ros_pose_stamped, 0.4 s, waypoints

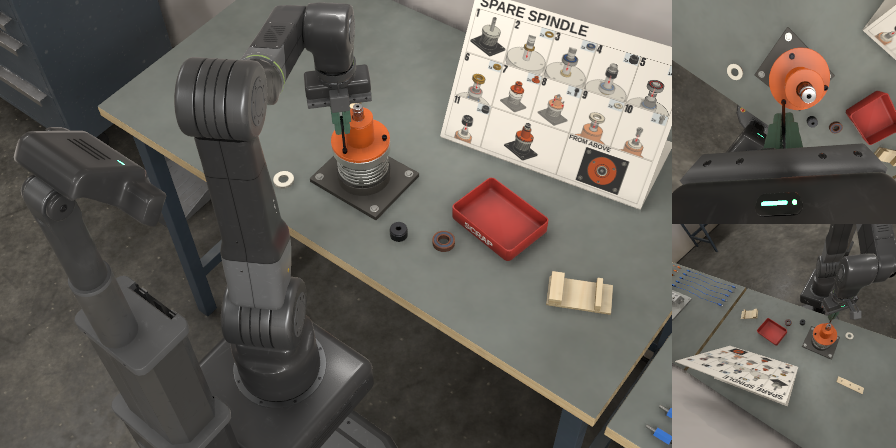R 415 124 195, 0 0 -100, 70 -71 0, 4. Base. Camera -405 -671 1349, 43 45 -78, 64 -77 -9
pose: {position: {x: 0.4148, y: 0.1244, z: 0.1953}, orientation: {x: 0.925, y: 0.380, z: -0.002, w: 0.001}}
gripper: {position: 0.0044}
base: {forward: 0.0000, left: 0.0000, turn_left: 0.000}

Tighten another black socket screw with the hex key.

pose: {position: {x: 0.4162, y: 0.1237, z: 0.2015}, orientation: {x: 0.826, y: 0.564, z: 0.001, w: 0.003}}
gripper: {position: 0.0001}
base: {forward: -0.0001, left: 0.0000, turn_left: 0.000}
